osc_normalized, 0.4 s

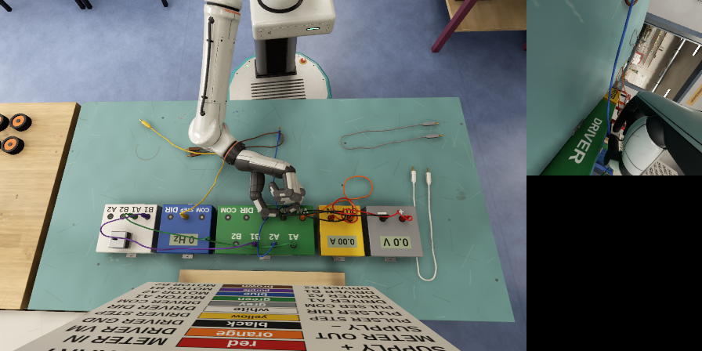R 863 -68 72, 95 16 -26, -17 99 -1, 2, tips 24 50 154, 25 84 157, 9 62 102, -14 56 92, -30 55 83. Base. Camera 983 -98 774, -32 -2 -95, 7 100 -5

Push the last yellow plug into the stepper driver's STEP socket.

[0.008, 0.001, 0.089, 0.000, 0.000, 0.000, 0.98, 0.000, 0.000, 0.000, 0.000, 0.000, 0.000, 0.000, -0.003, 0.007, -0.005, -0.002, 0.006, 0.000, 0.000, 0.000, 0.000, 0.000, 0.000]
